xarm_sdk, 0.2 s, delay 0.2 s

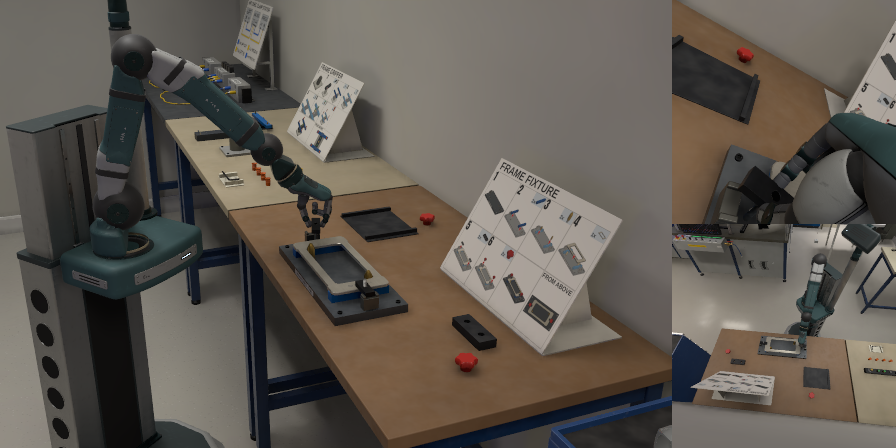R 380 338 88, -8 12 -99, 84 54 0, 9, tips 15 29 124, 15 62 125, 7 45 63. Base. Camera 1358 -1151 807, -49 79 -38, 85 52 0
arm.set_servo_cartesian([379.9, 338.4, 88.0, -179.7, -8.4, 122.7])
arm.set_gripper_position(80)
arm.move_thumb(15.2, 29.3, 124.1)
arm.move_index(15.3, 61.7, 125.3)
arm.move_middle(6.7, 44.9, 63.0)
base.move(0.0, 0.0, 0.0)

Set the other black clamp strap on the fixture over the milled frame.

arm.set_servo_cartesian([380.0, 337.9, 73.7, -179.8, -8.4, 122.7])
arm.set_gripper_position(0)
arm.move_thumb(16.3, 36.3, 122.1)
arm.move_index(16.3, 54.6, 123.3)
arm.move_middle(6.7, 45.0, 63.0)
base.move(-0.2, 0.0, 0.0)
